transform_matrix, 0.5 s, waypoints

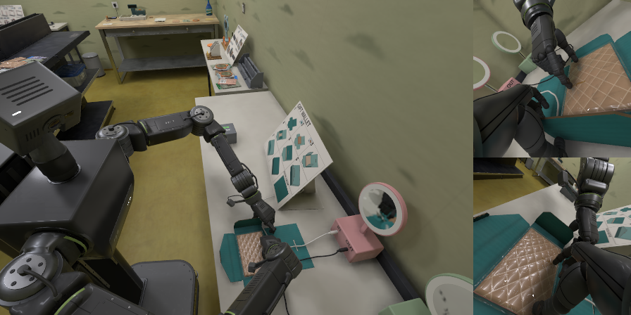R 539 -56 21, -5 0 -100, -1 100 0, 45, tips 12 1 104, 12 80 104, 5 37 63, -8 34 56, -18 33 50. L 558 49 9, 12 -14 -98, -65 74 -18, 33, tips 12 -8 91, 13 -70 91, 5 -36 63, -8 -34 55, -18 -33 50. Base. Camera 429 -382 759, 5 74 -67, 100 -6 0
right matrix: -0.999 -0.007 -0.047 0.539 -0.007 1.000 -0.002 -0.056 0.047 -0.002 -0.999 0.021; gripper: 0.045; thumb: 0.012 0.001 0.104; index: 0.012 0.080 0.104; middle: 0.005 0.037 0.063; ring: -0.008 0.034 0.056; little: -0.018 0.033 0.050
left matrix: -0.748 -0.654 0.116 0.558 -0.664 0.735 -0.136 0.049 0.004 -0.179 -0.984 0.009; gripper: 0.033; thumb: 0.012 -0.008 0.091; index: 0.013 -0.070 0.091; middle: 0.005 -0.036 0.063; ring: -0.008 -0.034 0.055; little: -0.018 -0.033 0.050
base: 0.000 0.000 0.000

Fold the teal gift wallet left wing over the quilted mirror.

right matrix: -0.999 -0.008 -0.052 0.539 -0.009 1.000 0.016 -0.056 0.052 0.017 -0.999 0.013; gripper: 0.031; thumb: 0.012 0.006 0.104; index: 0.012 0.081 0.104; middle: 0.005 0.036 0.062
left matrix: -0.748 -0.640 0.174 0.561 -0.664 0.723 -0.193 0.034 -0.002 -0.260 -0.966 0.022; gripper: 0.032; thumb: 0.013 -0.010 0.091; index: 0.013 -0.070 0.093; middle: 0.006 -0.036 0.062; ring: -0.009 -0.034 0.056; little: -0.018 -0.034 0.049
